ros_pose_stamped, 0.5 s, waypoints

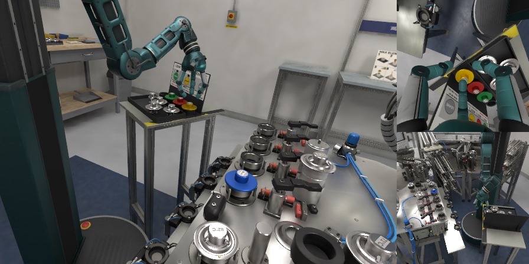R 395 201 72, 0 -1 -100, -80 60 -1, 45, tips 0 -30 152, 26 15 152, -27 15 153. Base. Camera 313 -699 338, 13 89 -43, 99 -9 10
pose: {position: {x: 0.3947, y: 0.2010, z: 0.0716}, orientation: {x: 0.448, y: -0.894, z: 0.005, w: 0.003}}
gripper: {position: 0.0446}
thumb: {thumb_x: 0.0000, thumb_y: -0.0305, thumb_z: 0.1524}
index: {index_x: 0.0264, index_y: 0.0153, index_z: 0.1522}
middle: {middle_x: -0.0267, middle_y: 0.0154, middle_z: 0.1526}
base: {forward: 0.0000, left: 0.0000, turn_left: 0.000}

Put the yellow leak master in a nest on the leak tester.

pose: {position: {x: 0.3967, y: 0.2745, z: 0.0286}, orientation: {x: 0.514, y: -0.858, z: 0.001, w: -0.002}}
gripper: {position: 0.0450}
thumb: {thumb_x: 0.0000, thumb_y: -0.0303, thumb_z: 0.1519}
index: {index_x: 0.0265, index_y: 0.0153, index_z: 0.1518}
middle: {middle_x: -0.0259, middle_y: 0.0149, middle_z: 0.1519}
